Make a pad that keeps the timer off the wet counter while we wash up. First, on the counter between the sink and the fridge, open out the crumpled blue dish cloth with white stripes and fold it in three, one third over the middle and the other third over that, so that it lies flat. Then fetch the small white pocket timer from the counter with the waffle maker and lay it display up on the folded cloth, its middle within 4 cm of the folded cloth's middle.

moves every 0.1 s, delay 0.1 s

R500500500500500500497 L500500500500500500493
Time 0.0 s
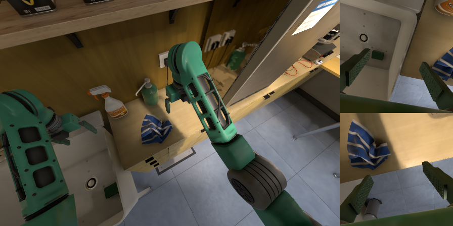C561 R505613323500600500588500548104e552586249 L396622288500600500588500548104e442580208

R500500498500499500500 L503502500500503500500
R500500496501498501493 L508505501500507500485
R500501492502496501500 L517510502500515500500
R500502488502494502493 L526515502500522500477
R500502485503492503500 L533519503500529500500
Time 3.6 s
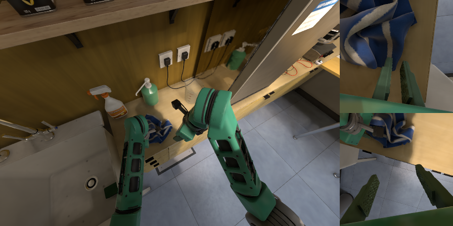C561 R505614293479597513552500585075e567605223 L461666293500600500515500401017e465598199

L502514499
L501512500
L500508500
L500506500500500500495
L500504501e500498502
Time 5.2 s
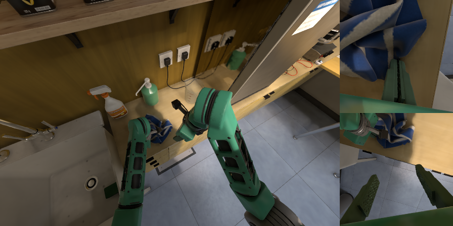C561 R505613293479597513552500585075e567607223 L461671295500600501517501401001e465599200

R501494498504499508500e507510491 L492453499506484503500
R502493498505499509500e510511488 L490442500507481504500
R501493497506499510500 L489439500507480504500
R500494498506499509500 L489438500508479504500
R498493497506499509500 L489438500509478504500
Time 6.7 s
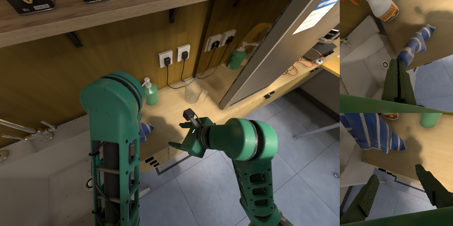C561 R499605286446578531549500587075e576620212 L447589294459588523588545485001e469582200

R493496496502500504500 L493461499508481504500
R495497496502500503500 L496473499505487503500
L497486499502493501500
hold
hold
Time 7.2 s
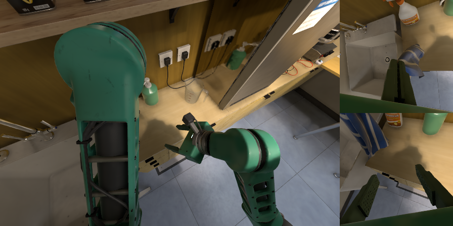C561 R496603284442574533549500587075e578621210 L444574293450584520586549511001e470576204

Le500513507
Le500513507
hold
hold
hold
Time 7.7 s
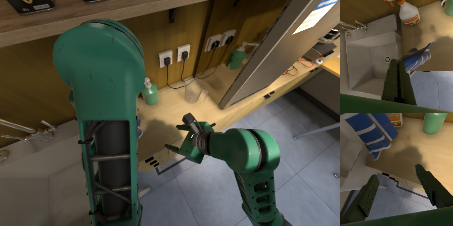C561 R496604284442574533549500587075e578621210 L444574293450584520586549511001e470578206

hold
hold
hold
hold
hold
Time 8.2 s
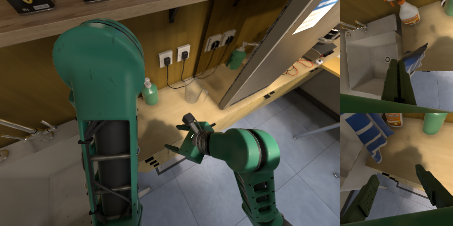C561 R496604284442574533549500587075e578621210 L444574293450584520586549511001e470578206

hold
hold
hold
hold
hold
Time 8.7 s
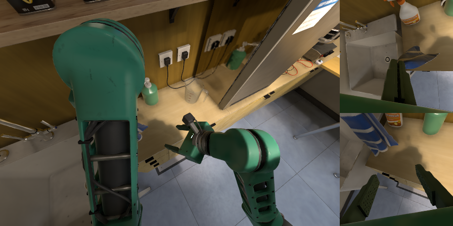C561 R496604284442574533549500587075e578621210 L444574293450584520586549511001e470578206

hold
hold
hold
hold
hold
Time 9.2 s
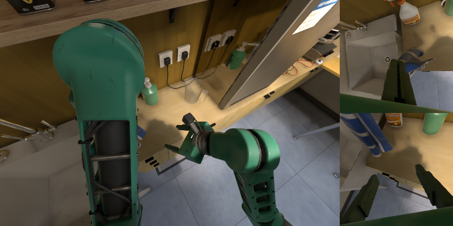C561 R496604284442574533549500587075e578621210 L444574293450584520586549511001e470578206

hold
hold
hold
hold
hold
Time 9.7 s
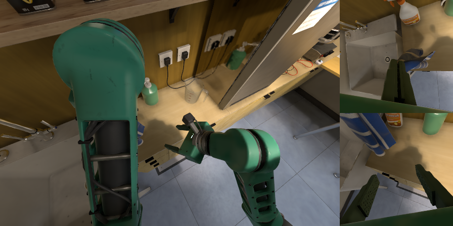C561 R496604284442574533549500587075e578621210 L444574293450584520586549511001e470578206

hold
hold
hold
hold
hold
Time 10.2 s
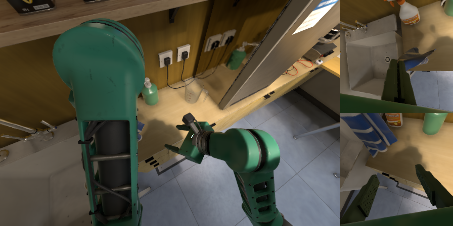C561 R496604284442574533549500587075e578621210 L444574293450584520586549511001e470578206

hold
hold
hold
hold
hold
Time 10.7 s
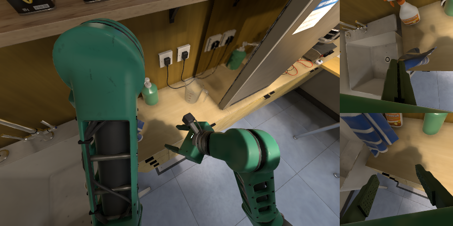C561 R496604284442574533549500587075e578621210 L444574293450584520586549511001e470578206

hold
hold
hold
hold
hold
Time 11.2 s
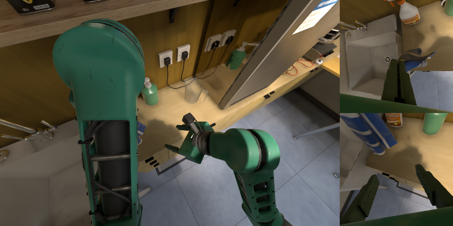C561 R496604284442574533549500587075e578621210 L444574293450584520586549511001e470578206

hold
hold
hold
hold
hold
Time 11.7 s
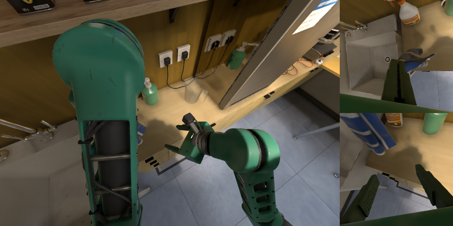C561 R496604284442574533549500587075e578621210 L444574293450584520586549511001e470578206

hold
hold
hold
hold
hold
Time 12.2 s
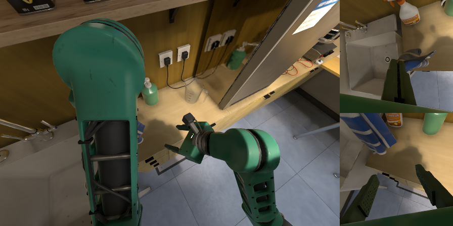C561 R496604284442574533549500587075e578621210 L444574293450584520586549511001e470578206

hold
hold
hold
hold
hold
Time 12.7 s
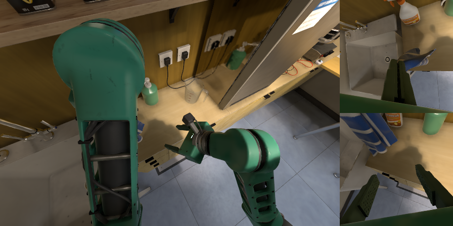C561 R496604284442574533549500587075e578621210 L444574293450584520586549511001e470578206

hold
hold
hold
hold
hold
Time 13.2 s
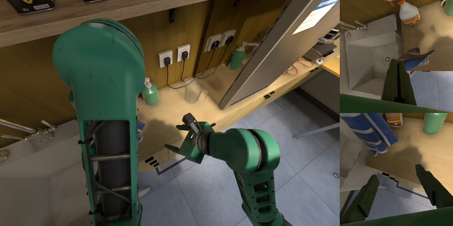C561 R496604284442574533549500587075e578621210 L444574293450584520586549511001e470578206

hold
hold
hold
hold
hold
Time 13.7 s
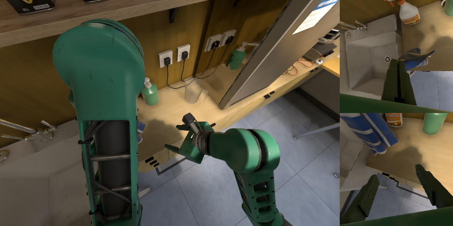C561 R496604284442574533549500587075e578621210 L444574293450584520586549511001e470578206

hold
hold
hold
hold
hold
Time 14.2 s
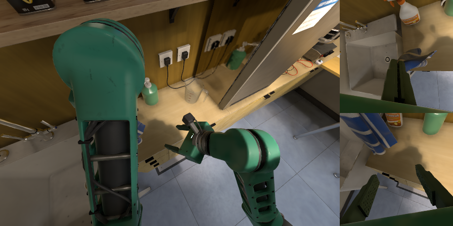C561 R496604284442574533549500587075e578621210 L444574293450584520586549511001e470578206

hold
hold
hold
hold
hold
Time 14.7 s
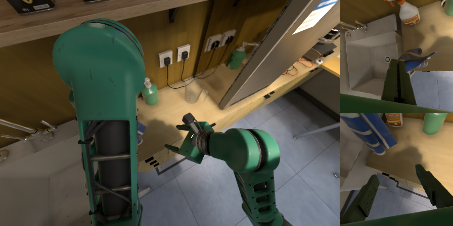C561 R496604284442574533549500587075e578621210 L444574293450584520586549511001e470578206

hold
hold
hold
hold
hold
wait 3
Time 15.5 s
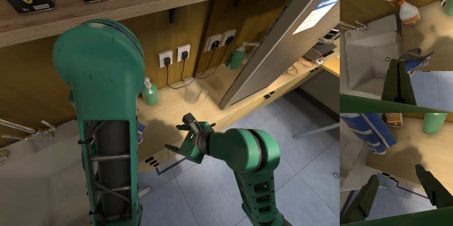C561 R496604284442574533549500587075e578621210 L444574293450584520586549511001e470578206

hold
hold
hold
hold
hold
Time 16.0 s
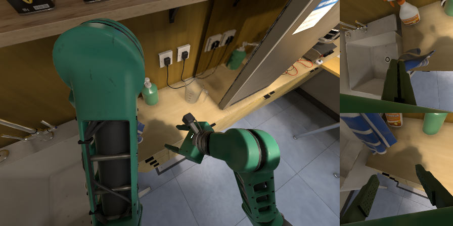C561 R496604284442574533549500587075e578621210 L444574293450584520586549511001e470578206

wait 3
R497502504500495500495
R493504508500489500490
R488508515500481500500
R484511518500475500484e478502530 Le500499500
R485511519500474500500
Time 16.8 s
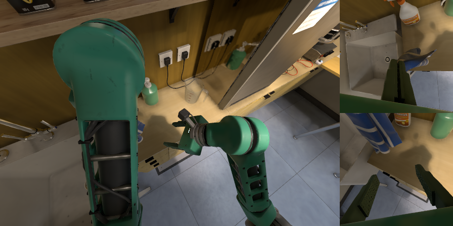C561 R493606288437574522533500594072e574622214 L444574293450584520586549511001e470578206

R486510518500476500500
R487509516500478500494
R485511518500475500500
R483512522500471500494
R482513524500468500500
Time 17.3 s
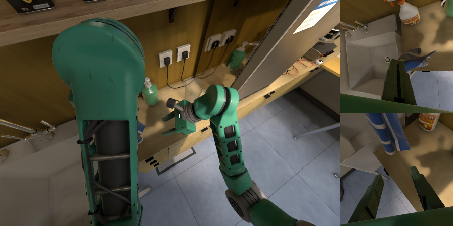C561 R486611296434574494491501600052e563624233 L444574293450584520586549511001e470578206

R481514525501466501493
R481513519501469501500
R481513513501474500500
R481514509500477500500
R477517507500476500500
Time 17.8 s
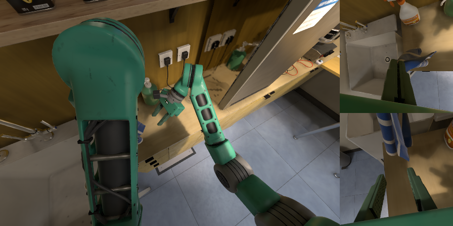C561 R475618306446574460441500580042e550612257 L444574293450584520586549511001e470578206

R473519506501473500500
R475516503501476500500
R481513501500482500497
R490508500500490500500
hold
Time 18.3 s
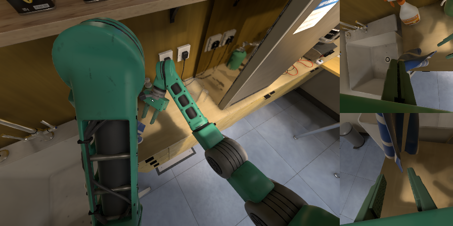C561 R465625307463574444417501555042e540597266 L444574293450584520586549511001e470578206

R500501500
hold
hold
hold
hold
R494507495500500500494
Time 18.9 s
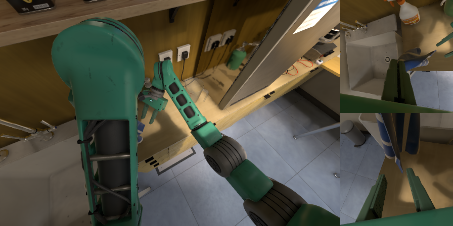C561 R465625307463574444416500555039e540597266 L444574293450584520586549511001e470578206

R488514489500500500488
R485518485
R486518485500500500488
R489517487
R492515489500500500477
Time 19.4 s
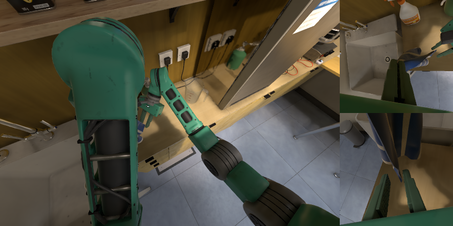C561 R459632302464574444416501555019e538603263 L444574293450584520586549511001e470578206

R496509493
R499504496
R501501499
R501500500
R501499501
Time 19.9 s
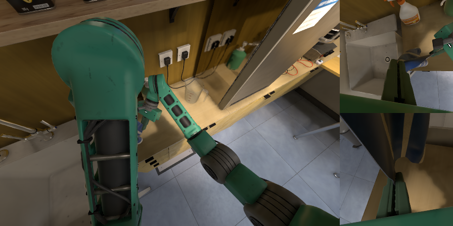C561 R458635299464574444416500555002e538605261 L444574293450584520586549511001e470578206

hold
hold
hold
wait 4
R507496500503503500500e500499500 L501502497500503501500e501510499
R516491501507505500500e506500494 L503504494500506503500e502517495
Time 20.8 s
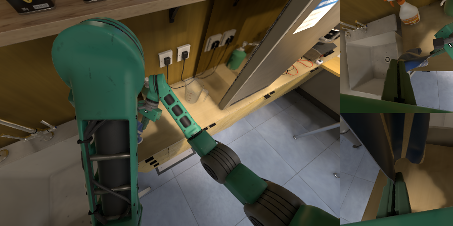C561 R458635300464574444416500555002e538605261 L444574293450584520586549511001e470578206

R529483502513509500500e511501490 L506508489499512505500e502526488
R540478502518512500500 L508512485499517506500
R548473503521515501500 L508514482498520507500
R552471502522516500500 L509514480498521507500
R551469503522516499500 L509514481498522508500
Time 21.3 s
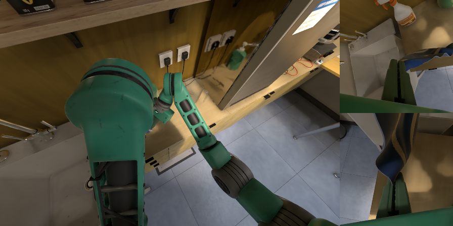C561 R475625301455585473428484567002e553612246 L447579287449580532582557489001e471593196

R549468503523516499500 L509514481499523508500
R545468500523516499500 L510514480499523508500
R540467496523517499500 L511515479498523508500
R536466494524517499500 L511515480498523508500
R533466493525517499500 L511515480498523508500
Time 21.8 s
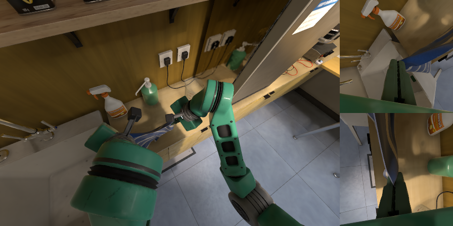C561 R498609301454587520448456573002e565618228 L452586277454574549563566458001e470607178

R532467492524517499500 L511515480498523508500
R529469492522516499500 L511514481498522507500
R523474494517512500500 L508510486499517506500e494508469
R516482497512508500500 L505507491499511504500
R508491499506504500500 L502503496500505502500
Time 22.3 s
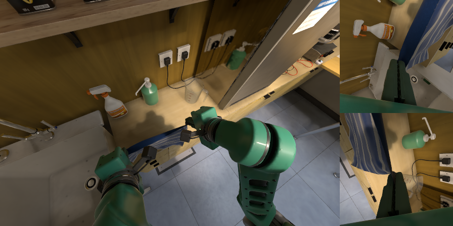C561 R511594298464573558465431564002e574621215 L458592269465571561536571439001e467613162

L500501499500502501500
hold
hold
hold
R500500501500500500500
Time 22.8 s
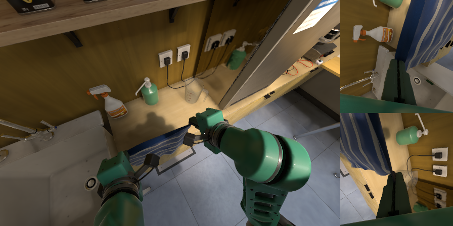C561 R513593297466571562466429562002e575621215 L458593268467570563533571438001e467613161

hold
hold
hold
hold
hold
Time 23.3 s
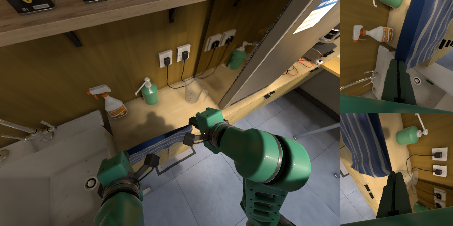C561 R513592298466570562467429562002e575621215 L458593268467570563533571438001e467613161

hold
hold
hold
hold
hold
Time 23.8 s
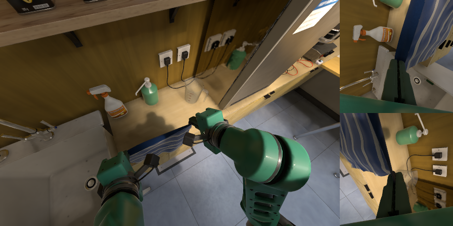C561 R513592298466570562467429562002e575621215 L458593268467570563533571438001e467613161

hold
hold
hold
hold
hold
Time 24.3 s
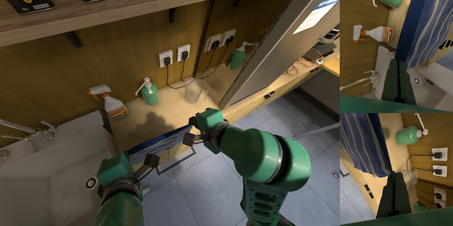C561 R513592298466570562467429562002e575621215 L458593268467570563533571438001e467613161

hold
hold
hold
hold
hold
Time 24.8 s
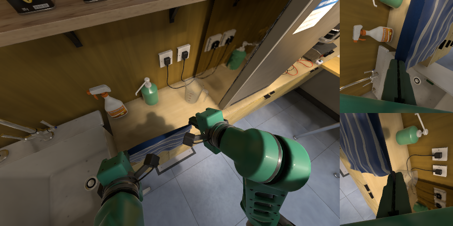C561 R513592298466570562467429562002e575621215 L458593268467570563533571438001e467613161

hold
hold
hold
hold
hold
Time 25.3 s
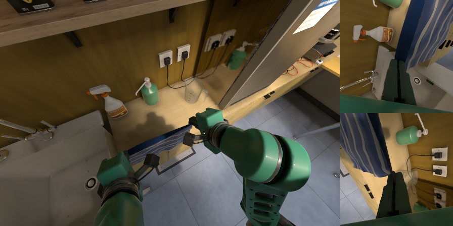C561 R513592298466570562467429562002e575621215 L458593268467570563533571438001e467613161

hold
hold
hold
hold
hold
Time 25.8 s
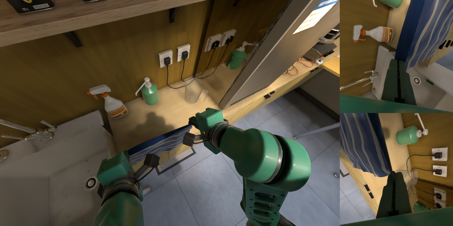C561 R513592298466570562467429562002e575621215 L458593268467570563533571438001e467613161

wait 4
R502507499 L499507498499499500500
R503514497499500499500 L500516496
R505526493498500499500 L502531492498499499500
R506534491498500499500 L502541490
R504541495497500499500 L500548493497499499500
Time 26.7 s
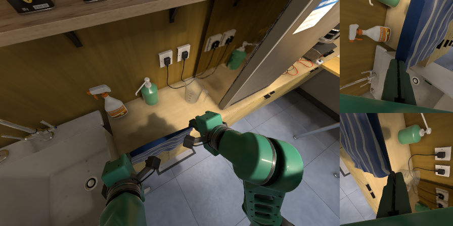C561 R514599296467572562466430563002e580623209 L459600266468572562534570437001e465617154

R500543503497500499500 L496549501497499499500
R492542519496500498500 L488546516496499498500e502505497
R485541531495500498500 L482543528495499498500
R480540541495500497500 L477540537495498498500
R478540545495500497500 L476539541495498498500
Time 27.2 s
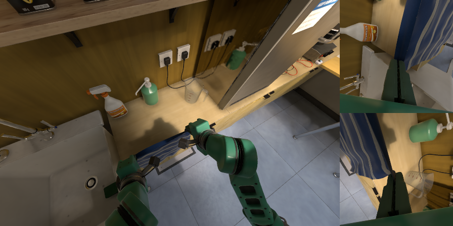C561 R510619302469576557464435567002e579627210 L456623272470576557536565433001e466621155

R478539545495499498500 L476538541495499498500
R478540545495500498500 L475538541495499498500
R478539545495500498500 L475537541495499498500
R478539545495500497500 L475537541495499498500
R478537544495500498500 L475536540495499498500
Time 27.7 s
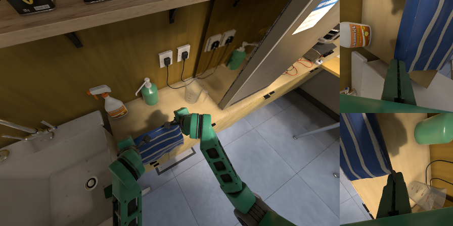C561 R500637321473581551461442572002e568629222 L446639289473581551539558428001e467622169

R479537543495500498500 L475535540495499498500
R479535542496500499500 L476532539496499498500
R480533542496500498500 L477530538496500499500
R481531540497500498500 L477528537497500499500
R481530539497500499500 L477527537497499499500
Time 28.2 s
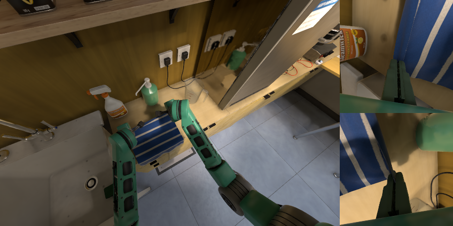C561 R488655343476586544459450576002e555626242 L435657310476586545541551424001e463620192

R482528537497500499500 L478525535497499499500
R483524535 L480521533
R486519531 L482516529498499500500
R489515526499500500500 L484512524499499500500
R492510519 L488508517
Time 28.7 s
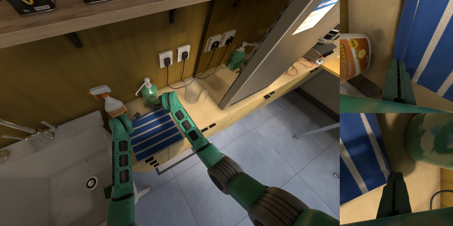C561 R479667359478588542458453577002e546619256 L426667326478588542542547422001e458614208

R495506513 L491506511
hold
R501502502
L497500499
hold
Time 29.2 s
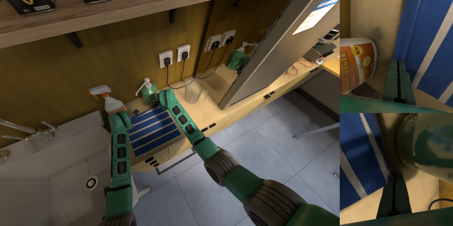C561 R477669363478588542458453577002e544617259 L424669330478588542542547422001e457612211

hold
R502494498 L498493497
R504487494500500501500 L501486494
R508478486501500501500 L505477488501499501500
R513474477501500501500 L508473481
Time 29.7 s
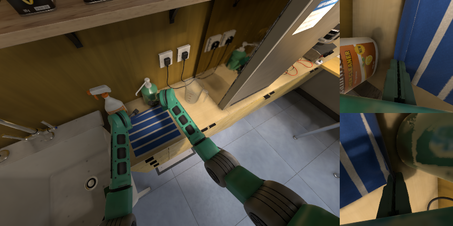C561 R477667362477588542458452577002e545617258 L425667329478588542542548423001e457612210

R517474469502500501500 L512474474502499502500
R520480464502500501500 L513479470502499502500
R522492461502500501500 L515491467503499502500
R523503460502500502500 L515502466503500502500
R521513462502500502500 L514513468502500502500
